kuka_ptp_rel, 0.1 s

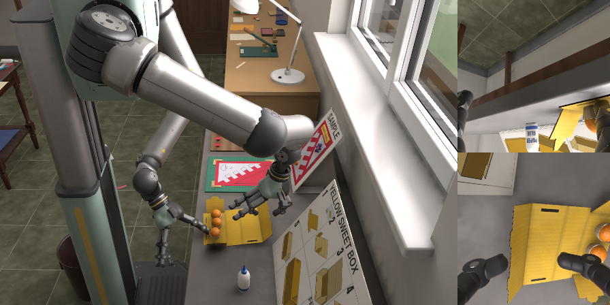R joints 63 14 -104 73 -71 -9 -43, 421 -77 83, -22 -3 -97, -95 -22 22, 49, tips 0 -35 134, 23 102 130, 0 31 132, -23 102 130. L joints 28 0 -143 80 52 -59 -39, 188 -122 5, 53 -42 -74, 71 69 12, 126, tips 0 76 145, 23 -103 129, 0 -74 147, -23 -103 129. Torso joints 880. Base. Camera 294 -985 963, 2 81 -58, 100 -3 -1

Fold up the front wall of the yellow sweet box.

R: PTP_REL {A1 -0.82, A2 -2.40, A3 0.17, A4 -5.95, A5 -0.31, A6 2.32, A7 0.16}
R: GRIP(47.5)
R: SET_thumb({thumb_x 0.0, thumb_y 1.9, thumb_z 0.3})
R: SET_index({index_x 0.0, index_y -0.9, index_z 0.5})
R: SET_middle({middle_x 0.0, middle_y -2.5, middle_z 0.3})
R: SET_ring({ring_x 0.0, ring_y -0.9, ring_z 0.5})
L: GRIP(117.8)
